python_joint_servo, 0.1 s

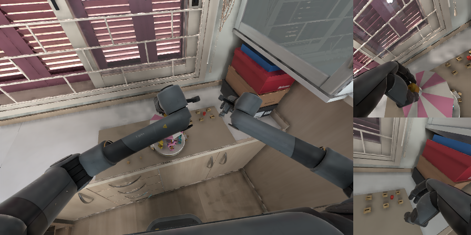R joints 12 61 -33 113 21 -61 90, 581 -298 185, 17 26 -95, 84 -54 0, 34, tips 16 22 124, 26 72 125, 6 72 124, -13 40 66. L joints 41 18 -56 106 8 -105 84, 537 -16 245, 0 -1 -100, -95 -32 0, 20, tips 16 -28 123, 25 -65 125, 6 -65 124, -13 -41 58. Torso joints 731. Base. Camera 126 -10 731, 63 -7 -78, -12 -99 0
right.servo_j([0.202, 1.064, -0.580, 1.980, 0.367, -1.062, 1.567])
right.gripper.move(0.034)
right.move_thumb(0.016, 0.022, 0.124)
right.move_index(0.026, 0.072, 0.125)
right.move_middle(0.006, 0.072, 0.124)
right.move_ring(-0.013, 0.040, 0.066)
left.servo_j([0.721, 0.321, -0.984, 1.848, 0.145, -1.840, 1.467])
left.gripper.move(0.020)
left.move_thumb(0.016, -0.028, 0.123)
left.move_index(0.025, -0.065, 0.125)
left.move_middle(0.006, -0.065, 0.124)
left.move_ring(-0.013, -0.041, 0.058)
torso.move(0.731)
base.move(0.000, 0.000, 0.000)

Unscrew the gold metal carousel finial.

right.servo_j([0.202, 1.064, -0.580, 1.983, 0.366, -1.065, 1.568])
left.servo_j([0.715, 0.355, -0.990, 1.878, 0.162, -1.791, 1.404])
left.gripper.move(0.022)
left.move_thumb(0.016, -0.027, 0.123)
left.move_index(0.025, -0.066, 0.125)
left.move_middle(0.006, -0.066, 0.124)
left.move_ring(-0.013, -0.040, 0.059)
base.move(0.000, 0.000, -0.001)
